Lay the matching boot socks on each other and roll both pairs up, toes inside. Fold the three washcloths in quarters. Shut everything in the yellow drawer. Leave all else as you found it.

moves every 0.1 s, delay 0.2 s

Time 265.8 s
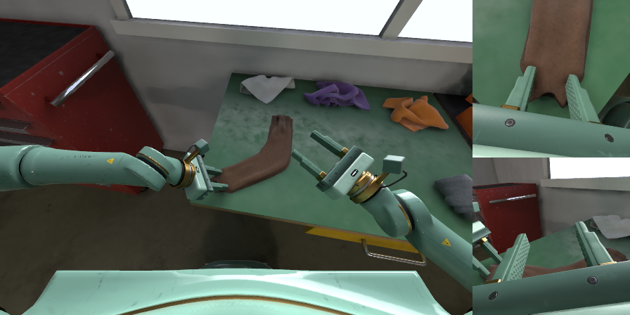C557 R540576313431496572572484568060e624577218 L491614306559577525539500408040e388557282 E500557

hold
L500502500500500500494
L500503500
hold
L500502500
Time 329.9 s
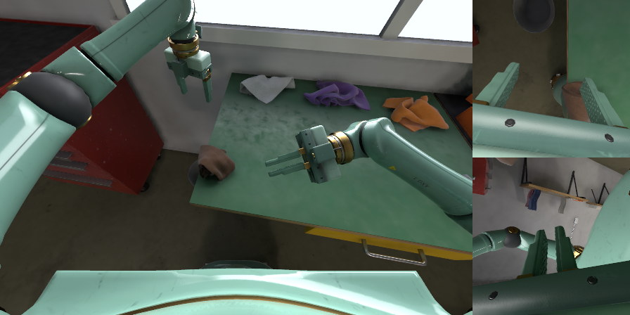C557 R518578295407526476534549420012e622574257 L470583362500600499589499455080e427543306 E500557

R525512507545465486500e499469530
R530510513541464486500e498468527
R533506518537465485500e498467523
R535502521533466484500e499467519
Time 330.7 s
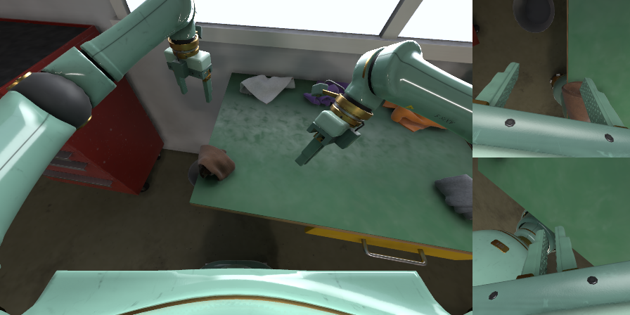C557 R542584306464590476571543556012e622549279 L470583362500600499589499455080e427543306 E500557

R529487521515479485500e499477505
R524487517511483487500e498481504
R519488513508487489500e500484502
R514491509506491492500
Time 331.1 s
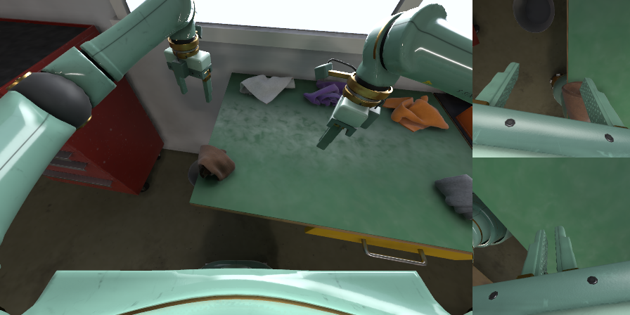C557 R555580315490599492552512585012e621538281 L470583362500600499589499455080e427543306 E500557

R509493506504494495500
R504496503
R501499500
hold
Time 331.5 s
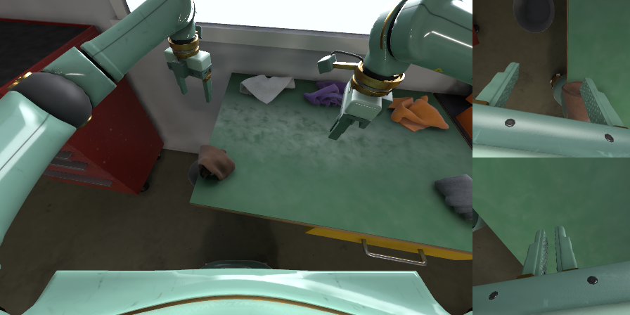C557 R560576319500600499542501591012e621533282 L470583362500600499589499455080e427543306 E500557

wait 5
R500499499
hold
hold
R500500499
B501499499
B504496496
B507493493
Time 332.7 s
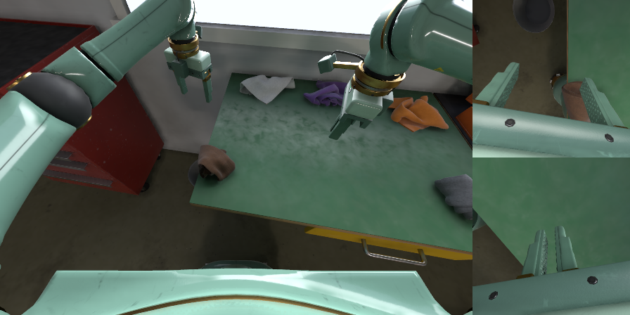C557 R560576319500600499542501591012e621533282 L470583362501600499589499455080e427543306 E500557

B510489490
B514486486
B517483483
B519480481
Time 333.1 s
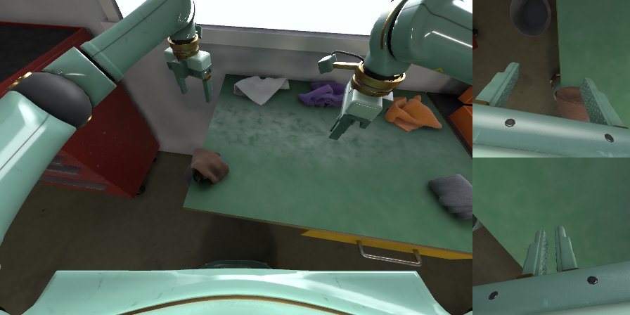C557 R560576319500600499542501591012e621533282 L470583362501600499589499455080e426543305 E500557

B520479480
B521478479
B522477478
B521477479
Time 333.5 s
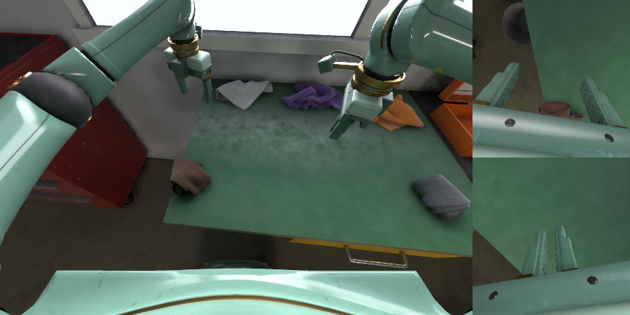C557 R560576319500600499542501591012e621533282 L470583362500600499589499455080e427543306 E500557

B520479480
B519481481
B517482483
B514485486
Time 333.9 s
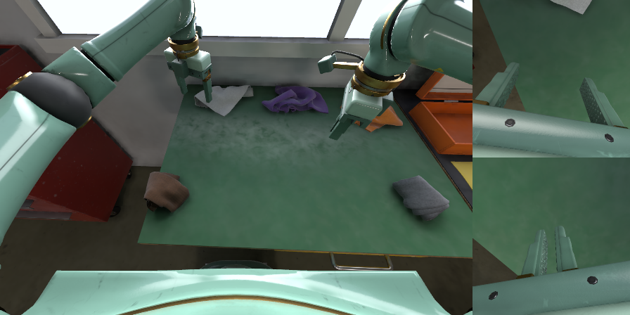C557 R560576319500600499542501591012e620533282 L470583362500600499589499455080e425543305 E500557

B511489489
B507493492
B504496496
hold
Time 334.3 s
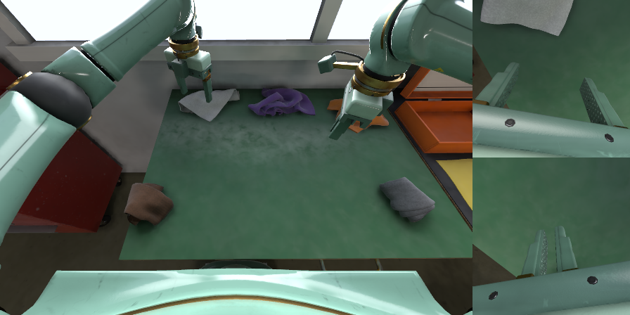C557 R560576319500600499542501591012e620533282 L470583362500600499589499455080e426543306 E500557

hold
hold
L500506503501501499493
L500514507503502499482
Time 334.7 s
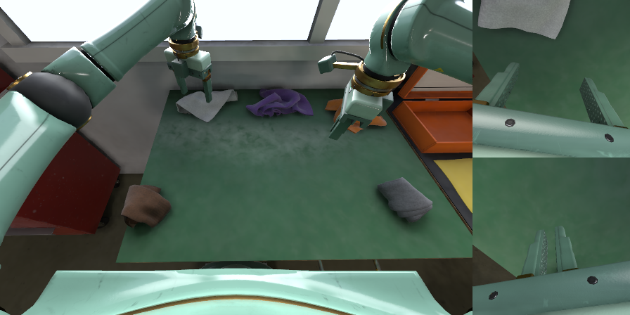C557 R560576319500600499542501591012e621533282 L470583362500600499589499455080e427543306 E500557

L500522511505502498500
L500527514506503497488
L500529515506503497500
L500529515507503497488
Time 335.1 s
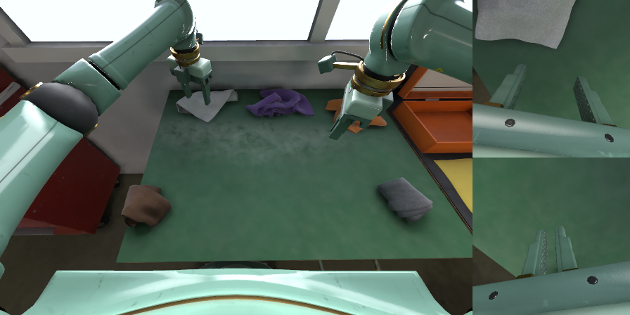C557 R560576319500600499542501591012e621533282 L470590366503600504588499453051e427547306 E500557

L500530514507504497500
L500530513506504497500
L500530510504502498500
L501530506
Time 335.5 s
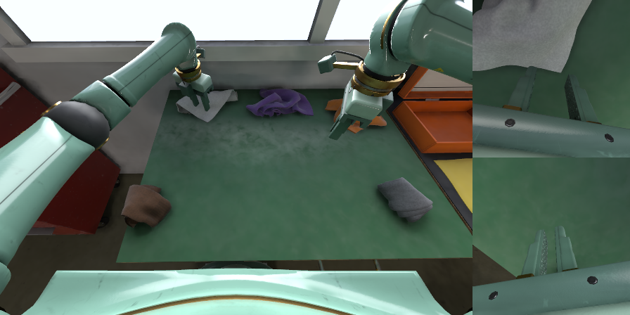C557 R560576319500600499542501591012e621533282 L470603372507599511586500448038e429554304 E500557

L501525503
L500517502
L499508500501500500500
hold
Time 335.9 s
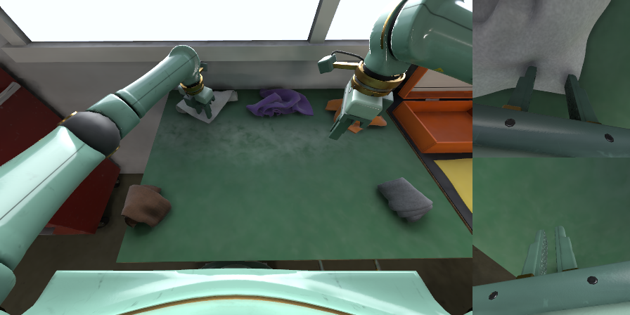C557 R560576319500600499542501591012e621533282 L470614375509599514585500447038e432559303 E500557

hold
L500503500
hold
hold
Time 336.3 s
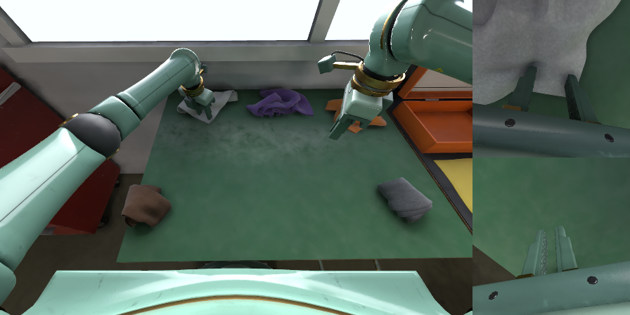C557 R560576319500600499542501591012e621533282 L470615375509599515585501447038e432560303 E500557

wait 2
L499503499499500499494
L499502499
L500502499
hold
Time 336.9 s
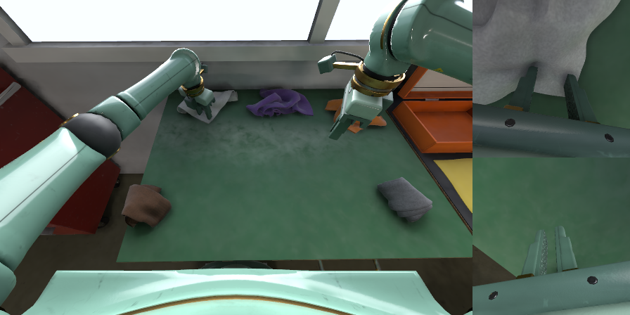C557 R560576319500600499542501591012e621533282 L470615375509598515585501447032e432560303 E500557

L500502499499500500495
hold
L500502499500500500494
hold
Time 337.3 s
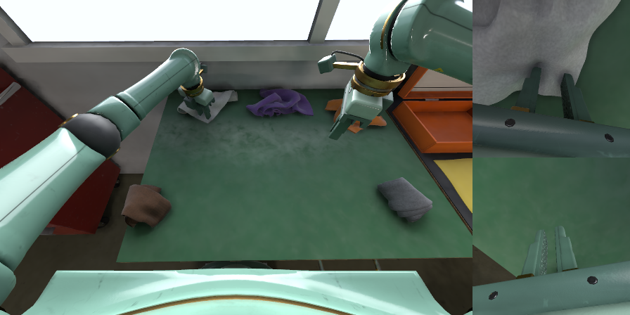C557 R560576319500600499542501591012e621533282 L470615375509599515585500447027e432560303 E500557

L500502499
hold
L500502499499500500494
hold
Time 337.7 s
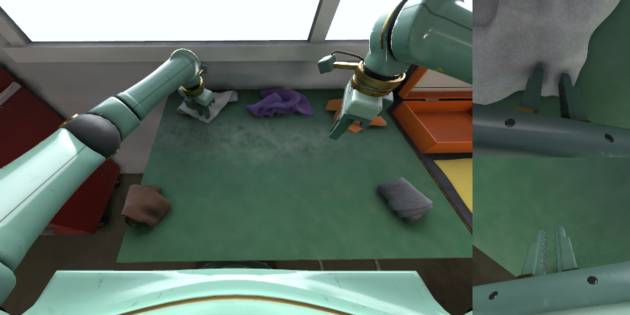C557 R560576319500600499542501591012e621533282 L470615375509598515585501447022e431560302 E500557

L500502499499500500494
L500503499
L500502499500500500496
hold
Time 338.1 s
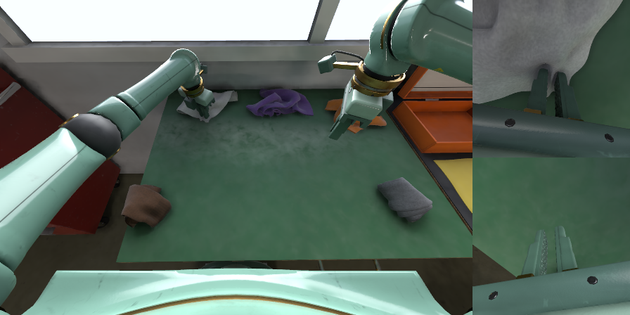C557 R560576319500600499542501591012e621533282 L470615375509599514585500447011e432560303 E500557

hold
L500503499
hold
hold
hold
L500502499
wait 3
L500503500
hold
L500502499
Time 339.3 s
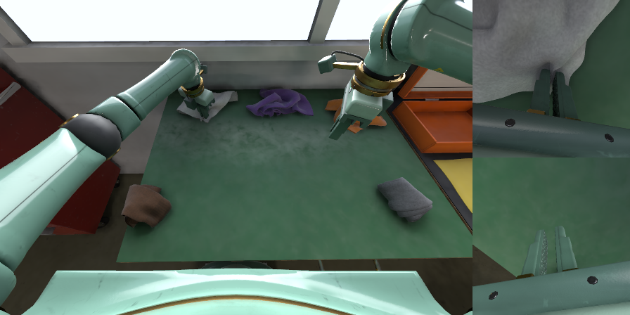C557 R560576319500600499542501591012e621533282 L470615375509599515585500447006e432560303 E500557

hold
hold
hold
L500503499
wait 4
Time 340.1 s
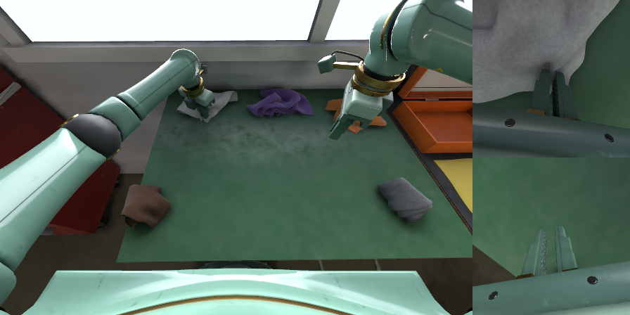C557 R560576319500600499542501591012e621533282 L470615375509599515585500447006e432560303 E500557

hold
L500502499
hold
hold
L500503499
hold
hold
hold
L500502499
hold
hold
L500503499
hold
hold
hold
L500502499
hold
hold
L500503499
hold
hold
hold
L500502499
hold
hold
L500503499
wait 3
L500502499
hold
hold
L500497499
L501494498
L501490496
L500486495
L499483495
L500483495
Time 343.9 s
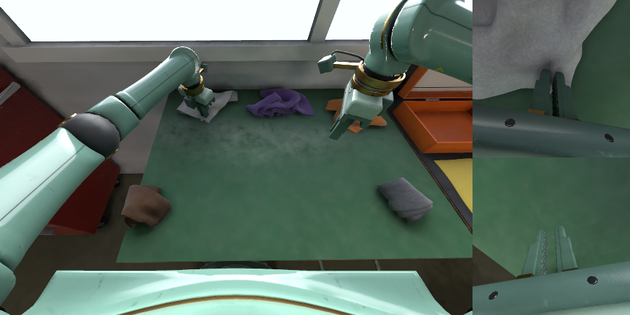C557 R560576319500600499542501591012e621533282 L471613374509599514585500447006e431560302 E500557

L500487495
L500491496
hold
hold
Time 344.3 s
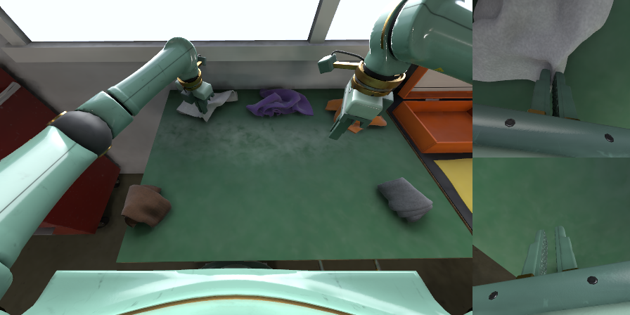C557 R560576319500600499542501591012e621533282 L470607372509599515585500447006e428559302 E500557

hold
hold
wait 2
L500492495499502501500
L500484490498504502500
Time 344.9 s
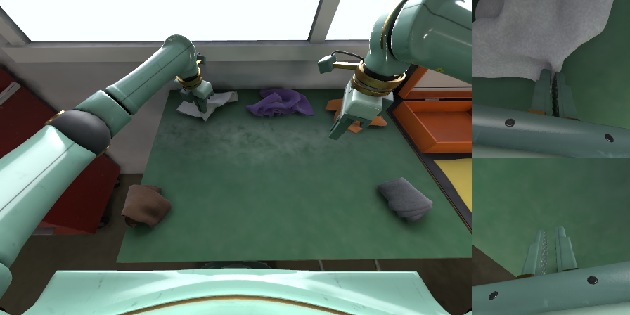C557 R560576319500600499542501591012e621533282 L470606372509599514585500447006e427558303 E500557

L501475486496506502500
L502469483495507503500
L501466481495508504500
L501466479495508504500
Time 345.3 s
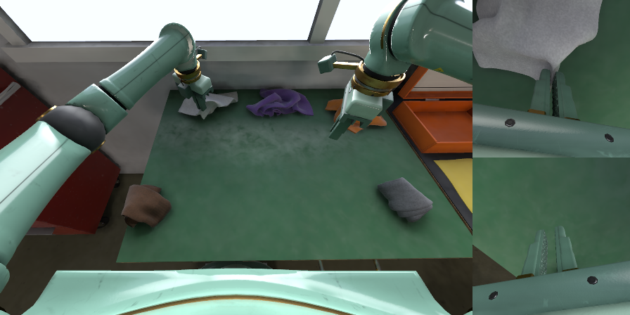C557 R560576319500600499542501591012e621533282 L471598367507599510582500442006e426556303 E500557

L502468479494508504500
L503467479494509504500
L505468479496510503500
L507470477497511502500
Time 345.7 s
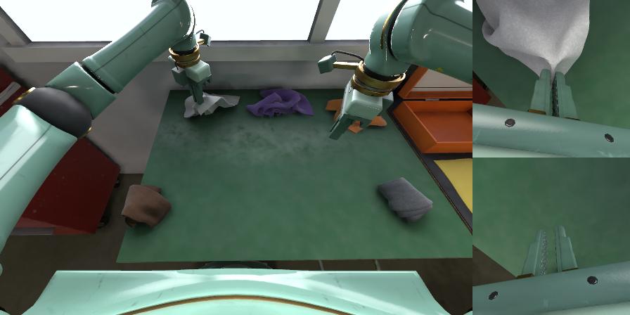C557 R560576319500600499542501591012e621533282 L472585359502600503574500433006e424548305 E500557

L509473476498512501500
L510473474499514500500
L510474472499514500500
L510475472499514500500
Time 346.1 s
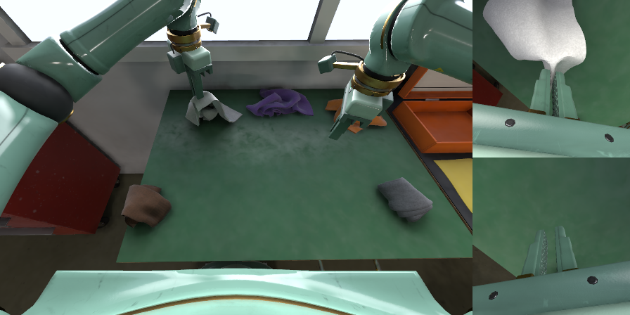C557 R560576319500600499542501591012e621533282 L475573350500600500562500422006e422539306 E500557

L510475472499514500500
L510474473499513500500e498474499
L511474473499513500500e498473498
L512474473500514500500e501473498
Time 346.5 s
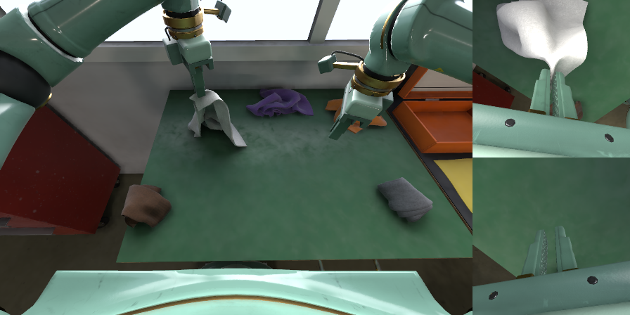C557 R560576319500600499542501591012e621533282 L479562339500600500545500411006e419531305 E500557

L512474474500514500500e502472497
L511475475499513500500
L509480479499510500500
L506486486499507500500
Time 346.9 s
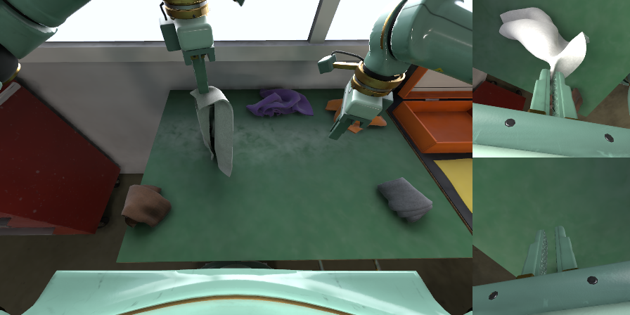C557 R560576319500600499542501591012e621533282 L484552328500600500527500404006e419520304 E500557

L503493493500504500500
hold
L500499499
hold
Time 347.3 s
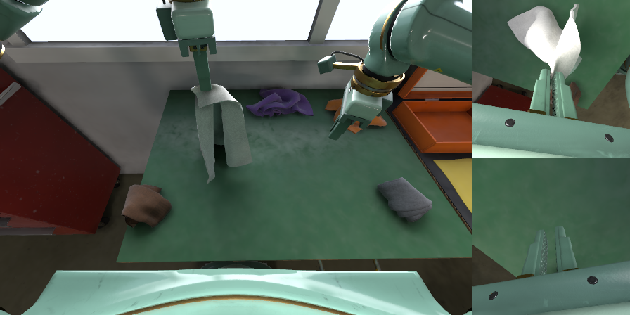C557 R560576319500600499542501591012e621533282 L486547323500600500518500402006e420514304 E500557

hold
hold
hold
hold
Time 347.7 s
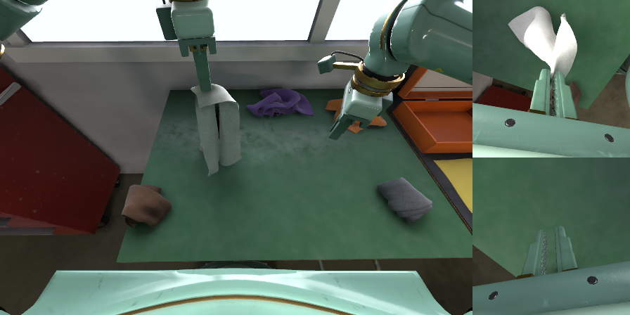C557 R560576319500600499542501591012e621533282 L486547323500600500518500402006e420514304 E500557

hold
hold
hold
hold
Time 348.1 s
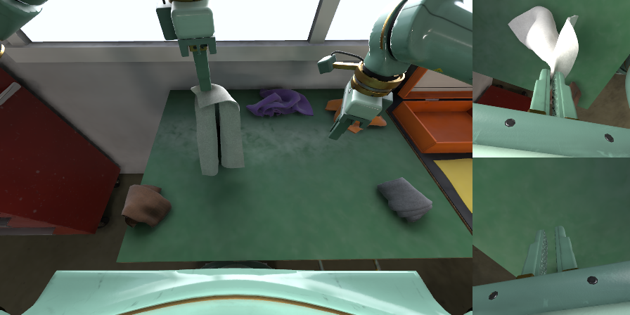C557 R560576319500600499542501591012e621533282 L486547323500600500518500402006e420514304 E500557

hold
hold
hold
hold
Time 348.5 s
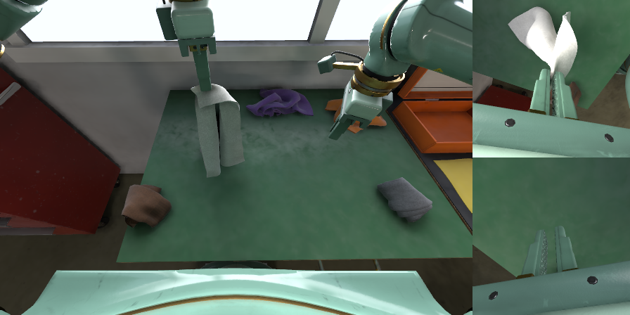C557 R560576319500600499542501591012e621533282 L486547323500600500518500402006e420514304 E500557

hold
hold
hold
hold
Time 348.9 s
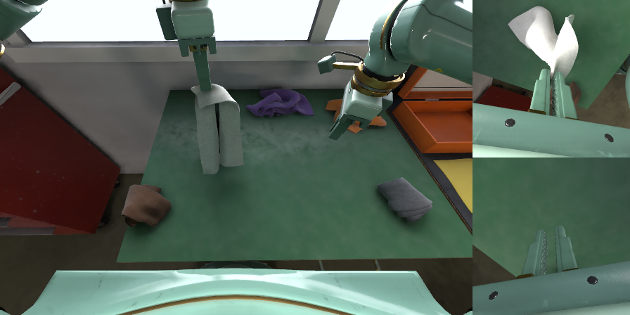C557 R560576319500600499542501591012e621533282 L486547323500600500518500402006e420514304 E500557

hold
hold
hold
hold
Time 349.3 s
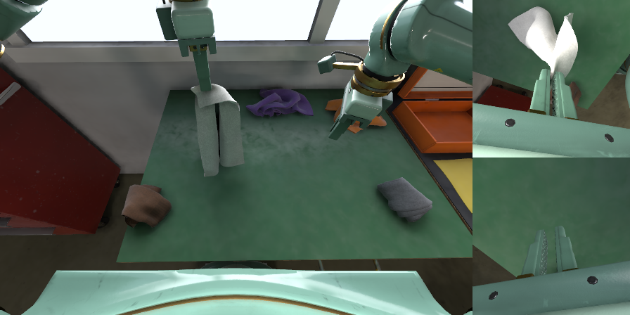C557 R560576319500600499542501591012e621533282 L486547323500600500518500402006e420514304 E500557

hold
hold
hold
hold
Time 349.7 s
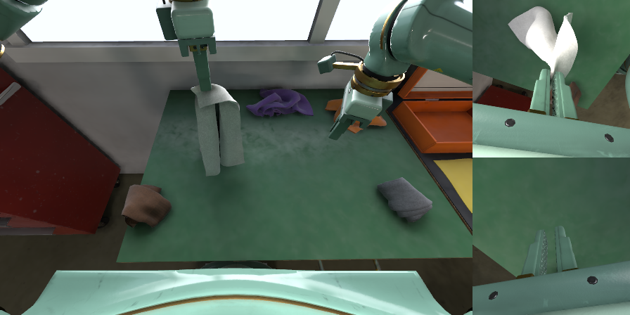C557 R560576319500600499542501591012e621533282 L486547323500600500518500402006e420514304 E500557

hold
hold
hold
hold
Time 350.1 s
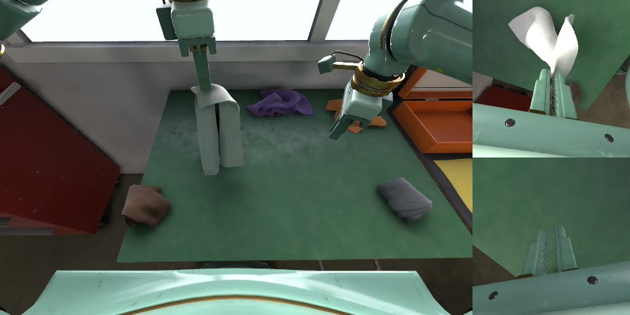C557 R560576319500600499542501591012e621533282 L486547323500600500518500402006e420514304 E500557

hold
hold
hold
hold
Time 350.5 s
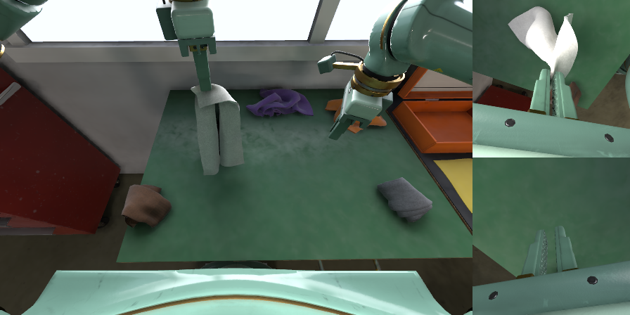C557 R560576319500600499542501591012e621533282 L486547323500600500518500402006e420514304 E500557

hold
hold
hold
hold
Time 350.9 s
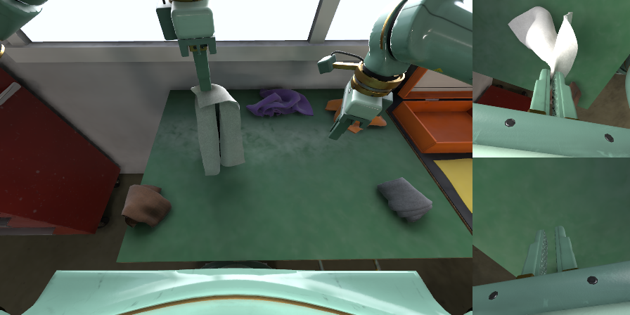C557 R560576319500600499542501591012e621533282 L486547323500600500518500402006e420514304 E500557

hold
R494502499501499504504
R487506499502498508512
R481509499503497513500
R477511499504496516507
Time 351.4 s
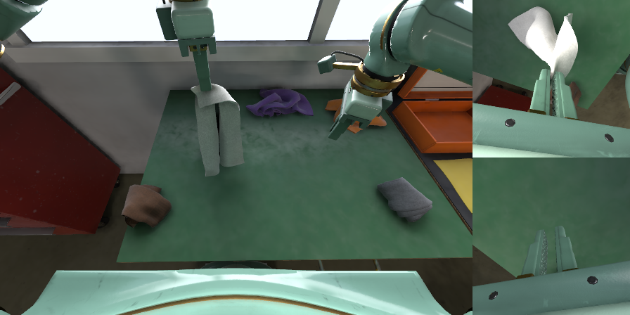C557 R559577319498600499541501591016e622534282 L486547323500600500518500402006e420514304 E500557

R475511498505495518500
R474511498506495518508
R474510499505495518500
R475509499505495518508
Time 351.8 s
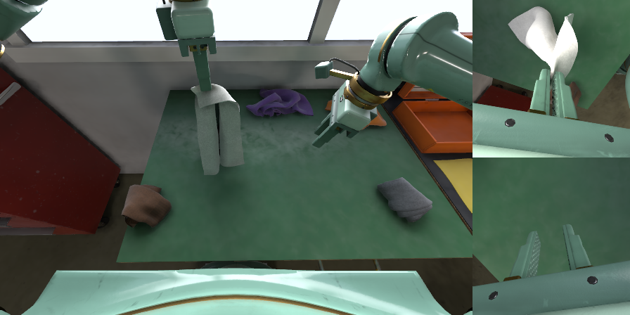C557 R550581319477597503535505593031e623542279 L486547323500600500518500402006e420514304 E500557

R475509498505496519500
R475510498505496519507
R475510498505495518500
R476510498505495518508
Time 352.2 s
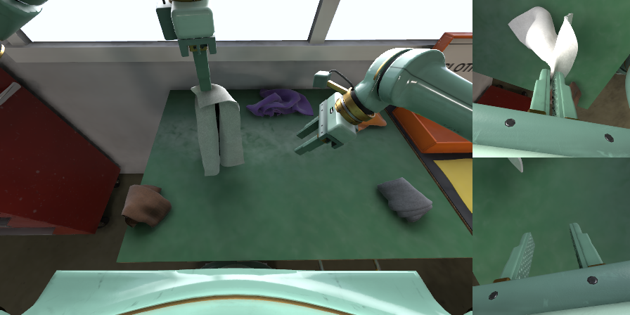C557 R540586318453588507527507596047e625551274 L486547323500600500518500402006e420514304 E500557

R476510498505496518500
R476509498505496518507
R476508498505495518500
R476508499505495518508
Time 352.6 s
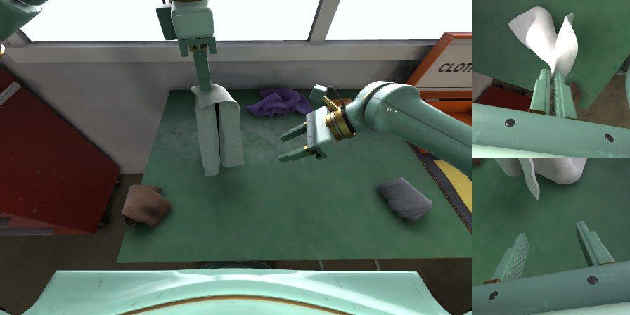C557 R530590317432573509519506598062e624560269 L486547323500600500518500402006e420514304 E500557

R476509498505496519500
R477508498505496518503
R482506498504497514500
R488504498503498509500
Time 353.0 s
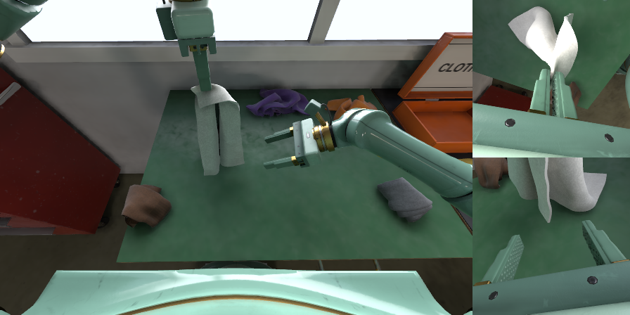C557 R521593317417555507511504599077e621571265 L486547323500600500518500402006e420514304 E500557

R494502498502499505500
R498500499
hold
hold
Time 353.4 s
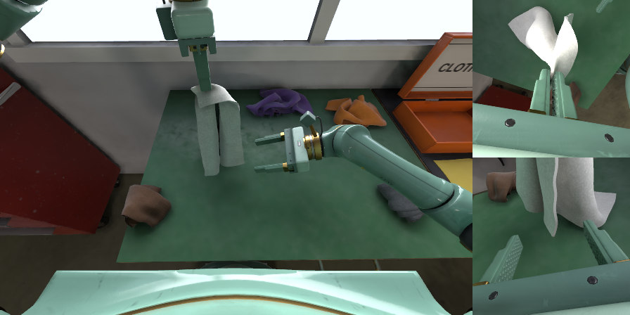C557 R514596316408538506507500600080e617578262 L486547323500600500518500402006e420514304 E500557

R494501500499500499497
R488504500499500497490
R482507501500500495500
R478508502500500494493
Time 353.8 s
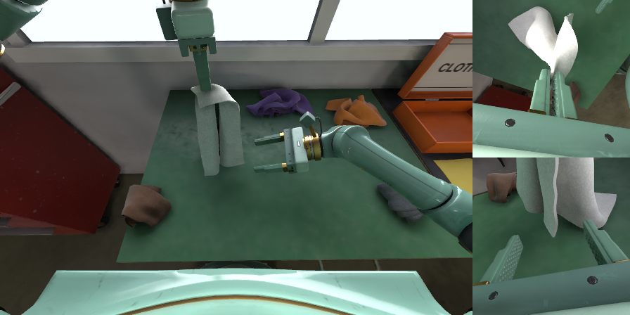C557 R513596316408538506507501600077e616578263 L486547323500600500518500402006e420514304 E500557

R475508502499501494500
R475508502499501494497
R481506501500500495500
R487504500500500496500
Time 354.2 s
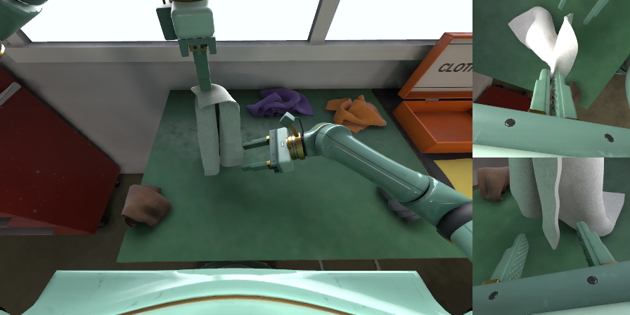C557 R504599317411545506507501600063e610580269 L486547323500600500518500402006e420514304 E500557

R494502499
hold
hold
hold
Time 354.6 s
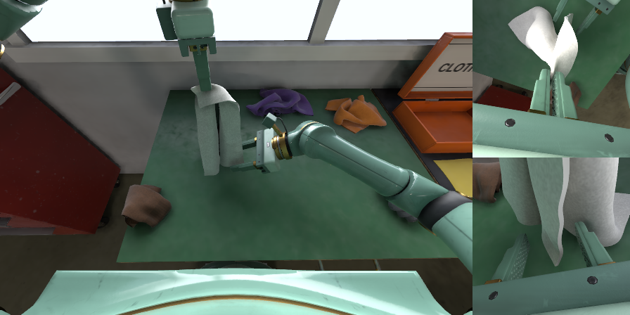C557 R498602317414550506507501600060e605581273 L486547323500600500518500402006e420514304 E500557

R500500500500500500484
R500500500500500500460
R500500500500500500460
R500500500500499500476
R500499500
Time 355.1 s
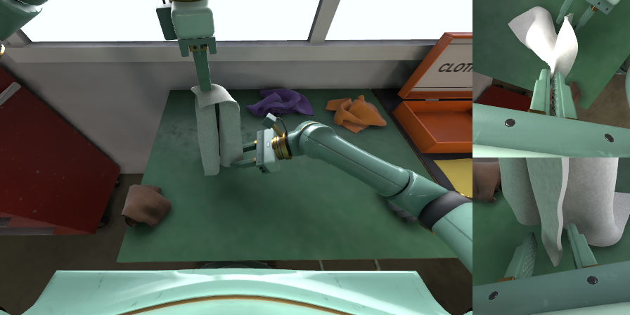C557 R498602317414550506507501600024e605581273 L486547323500600500518500402006e420514304 E500557

hold
R500499500
hold
hold
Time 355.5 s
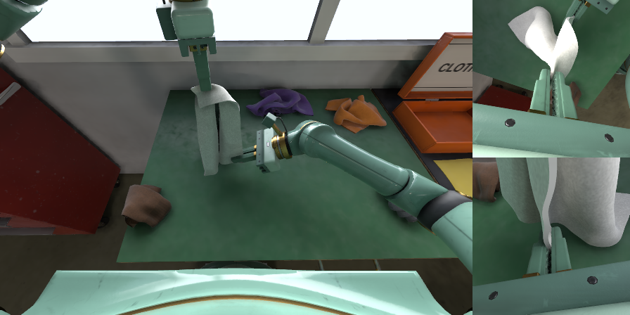C557 R498602317414550505507501600003e605581273 L486547323500600500518500402006e420514304 E500557

hold
hold
hold
hold
hold
